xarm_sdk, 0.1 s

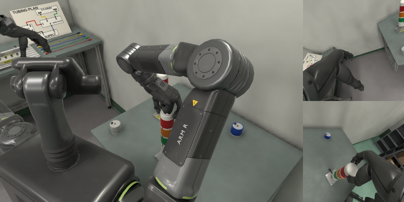R 379 -77 249, 0 0 -100, 15 -99 0, 43, tips 15 17 124, 24 75 125, 6 75 125, -10 43 56, -22 42 51. L 337 502 359, 0 0 -100, -100 0 0, 96, tips 15 12 123, 21 -106 124, 4 -106 125, -13 -107 122, -28 -104 102. Base. Camera -108 -324 732, 66 42 -62, 50 -86 -5
right.set_servo_cartesian([379.4, -76.9, 248.9, 179.7, 0.0, 8.8])
right.set_gripper_position(377)
right.move_thumb(14.6, 17.3, 124.1)
right.move_index(24.3, 75.1, 125.4)
right.move_middle(5.7, 74.6, 125.1)
right.move_ring(-10.0, 43.2, 55.8)
right.move_little(-21.8, 41.8, 51.0)
left.set_servo_cartesian([336.7, 502.4, 358.6, 179.9, -0.1, -90.0])
left.set_gripper_position(850)
left.move_thumb(15.0, 12.0, 123.1)
left.move_index(21.1, -105.7, 124.2)
left.move_middle(4.0, -106.2, 125.3)
left.move_ring(-12.5, -106.9, 121.5)
left.move_little(-28.1, -104.4, 102.2)
base.move(0.0, 0.0, 0.0)

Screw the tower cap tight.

right.set_servo_cartesian([379.8, -76.9, 249.2, 179.7, 0.0, 6.9])
right.set_gripper_position(247)
right.move_thumb(16.9, 32.3, 121.7)
right.move_index(23.1, 66.8, 124.0)
right.move_middle(5.8, 66.4, 123.0)
right.move_ring(-10.0, 42.9, 55.7)
right.move_little(-21.4, 41.8, 51.0)
left.set_servo_cartesian([336.9, 501.3, 359.1, 179.9, -0.1, -90.0])
base.move(0.1, 0.0, 0.0)
